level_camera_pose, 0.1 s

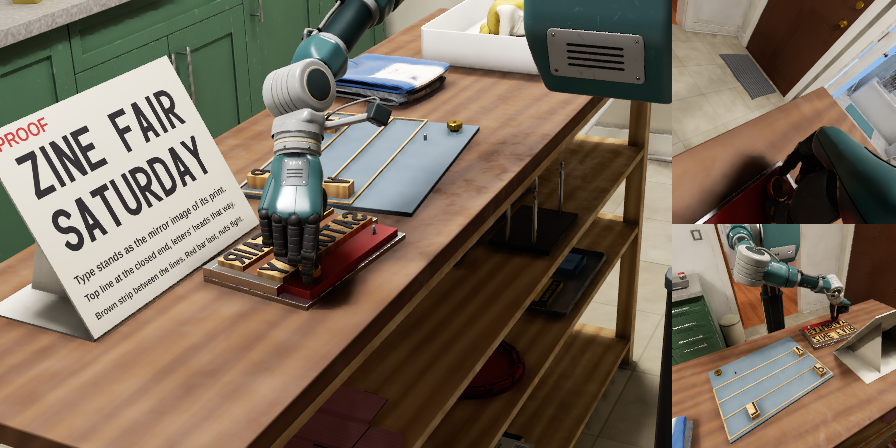R -62 625 1250, 0 100 0, -10 0 -100, 16, tips 15 25 124, 15 68 126, 7 44 74, -10 40 66, -21 39 60. Base. Camera 664, -2 41 91, 100 5 0
R485656563500600500490500400016t500500500i500500500m500500500r500500500l500500500 B500500500

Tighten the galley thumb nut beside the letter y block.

R485656563500600500490500400009t500504500i500493500
